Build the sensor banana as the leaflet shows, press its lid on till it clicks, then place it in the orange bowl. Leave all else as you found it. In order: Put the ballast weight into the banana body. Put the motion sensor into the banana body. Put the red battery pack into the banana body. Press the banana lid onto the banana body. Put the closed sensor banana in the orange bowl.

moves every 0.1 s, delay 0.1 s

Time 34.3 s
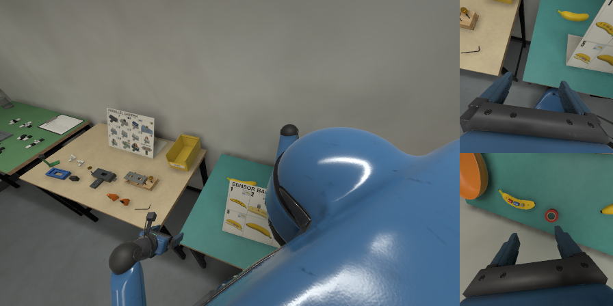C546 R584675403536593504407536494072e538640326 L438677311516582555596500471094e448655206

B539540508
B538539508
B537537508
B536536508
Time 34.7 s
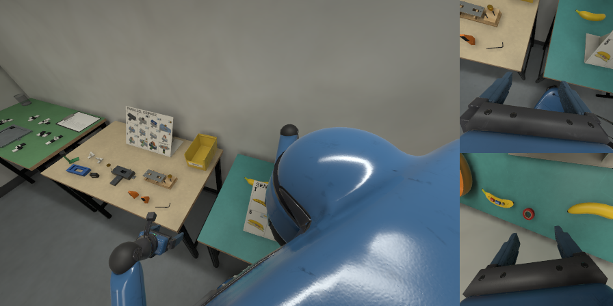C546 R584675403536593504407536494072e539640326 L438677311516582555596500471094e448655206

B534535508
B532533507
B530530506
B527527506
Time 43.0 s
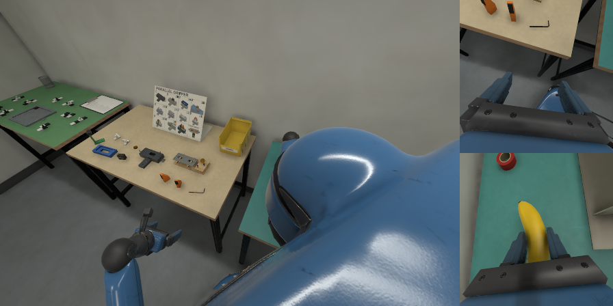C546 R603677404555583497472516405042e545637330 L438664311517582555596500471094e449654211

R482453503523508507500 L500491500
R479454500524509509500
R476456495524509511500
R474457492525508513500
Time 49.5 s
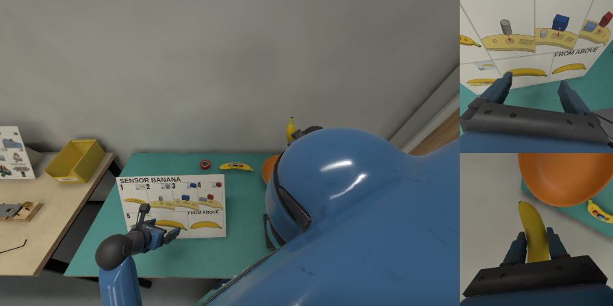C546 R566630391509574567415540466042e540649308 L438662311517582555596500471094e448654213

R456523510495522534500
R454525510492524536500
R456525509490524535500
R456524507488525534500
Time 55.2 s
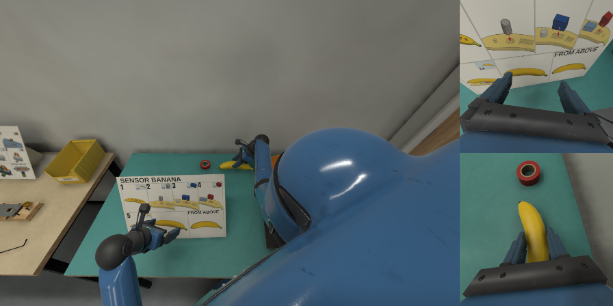C546 R502692415440580502501498600042e532636334 L438662311517582555596500471094e449654213

R504462499497508498500
R510454497496515498500
R521456493495525497500
R532463490494532496500
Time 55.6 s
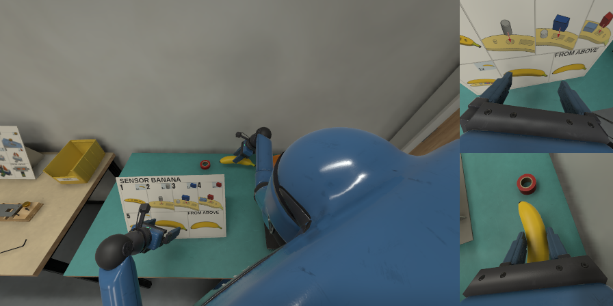C546 R505676414443582509519503598042e532640328 L438662311517582555596500471094e449654212

R540471488497529496500
R545476487500524496500
R547480487501522496500
R548484486501521497500
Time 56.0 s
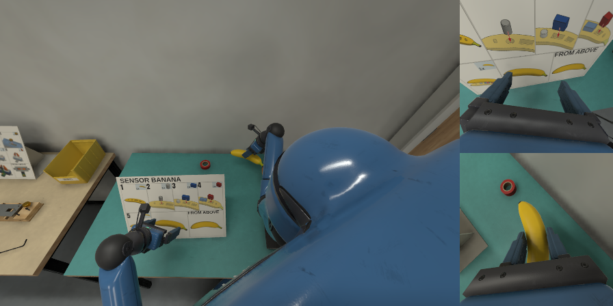C546 R523663408457586528558503581042e536645319 L438662311517582555596500471094e448654212

R549488485501521498500
R550490484502522498500
R551493484502524499500
R552496484502525500500
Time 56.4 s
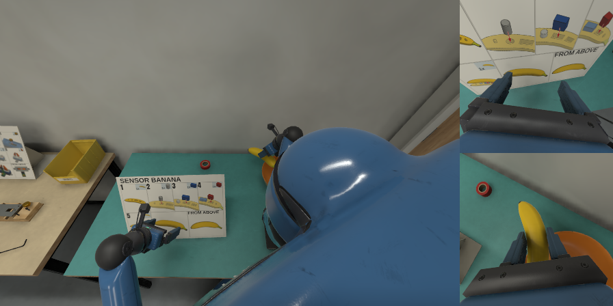C546 R545658402471586543582499558042e540648311 L438662311517582555596500471094e449654212

R552500484503525501500
R550505484504525501500
R546513485504524502500
R540520488504521502500
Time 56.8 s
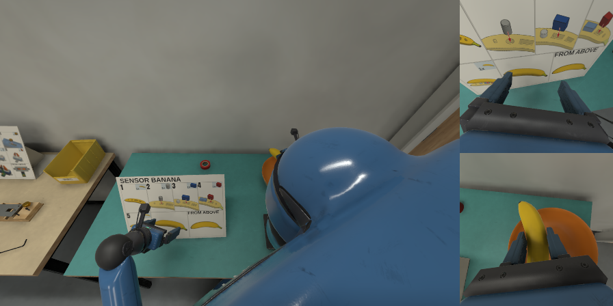C546 R570660395490582556598500518042e541651302 L438662311517582555596500471094e448654213

R525521492503513502500
R511518496501506501500
R503510499
hold
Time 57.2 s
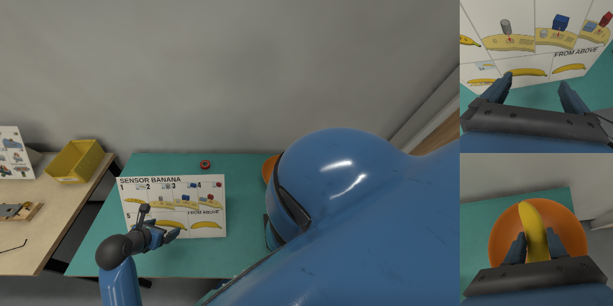C546 R577667393496581559600501505042e540652297 L438662311517582555596500471094e448654213

R500500500
hold
hold
R500510500501500499500
R500523501
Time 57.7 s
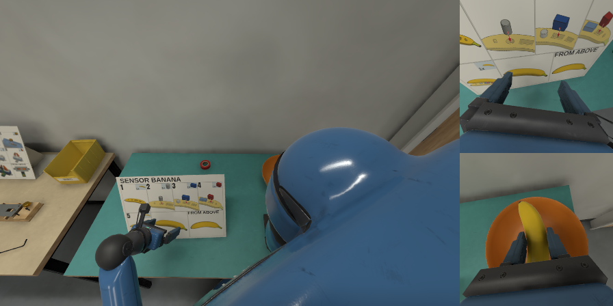C546 R577668393496581559600501506042e539653296 L438662311517582555596500471094e448654213

R500532501
R500537501500500499500
R500534500
R500528499
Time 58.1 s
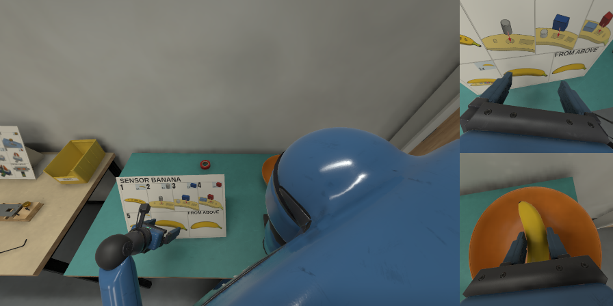C546 R577683393497581559600500506042e537653293 L438662311517582555596500471094e449654212

R500520499
R500514500
R500507500
hold
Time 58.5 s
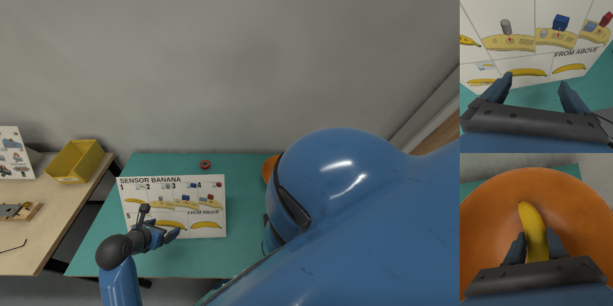C546 R577691393497581559600499506042e536654292 L438662311517582555596500471094e448654212

hold
R500500500500500500524
R500498500
R500490500
R500479499
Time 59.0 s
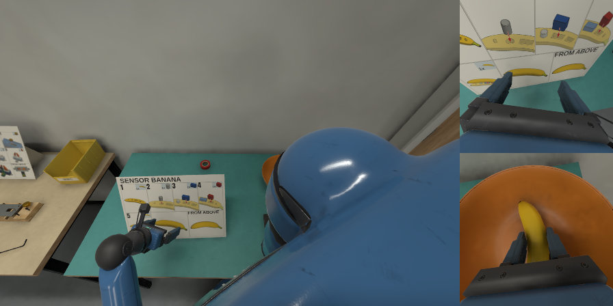C546 R577690393497580559600499506049e536654292 L438662311517582555596500471094e448654212

R500468495
R501461491
R501460485
R501461480
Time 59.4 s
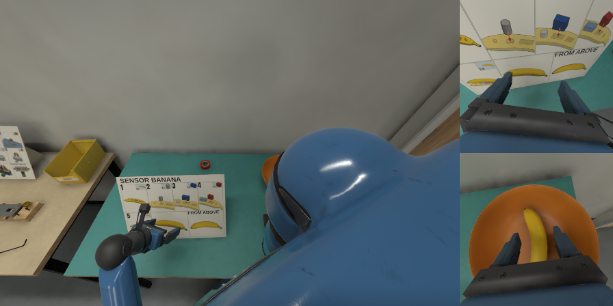C546 R578674389497580560600499506066e537654292 L438662311517582555596500471094e449654212

R501464478
R501467480
R501475485 L500500500
R501484490
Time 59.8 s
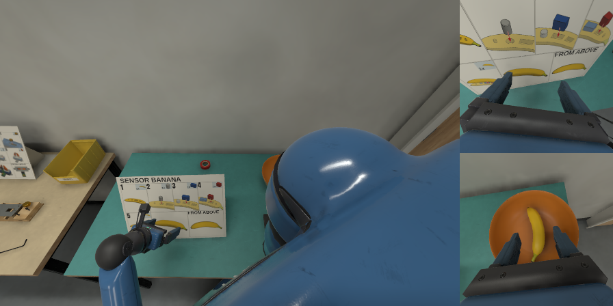C546 R578660381497580560600499505066e538654292 L438662311517582555596500471094e449654213

R500492496
hold
R500500500
hold
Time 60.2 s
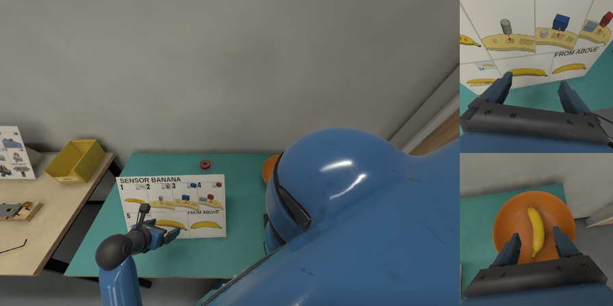C546 R578658380497580559600499506066e538653292 L438662311517582555596500471094e449654212

hold
hold
hold
hold
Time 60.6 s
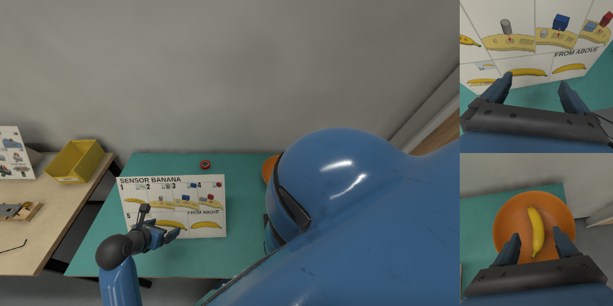C546 R578658380497580559600499506066e538653292 L438662311517582555596500471094e449654213

hold
hold
hold
hold
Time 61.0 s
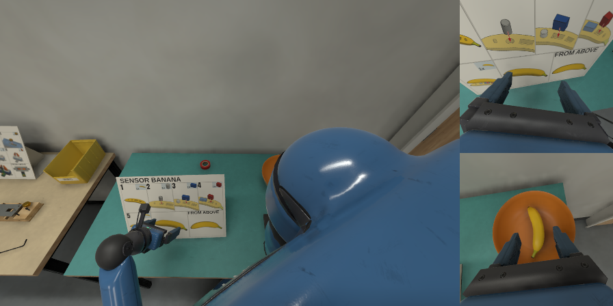C546 R578658380497580559600499506066e538653292 L438662311517582555596500471094e449654212

done
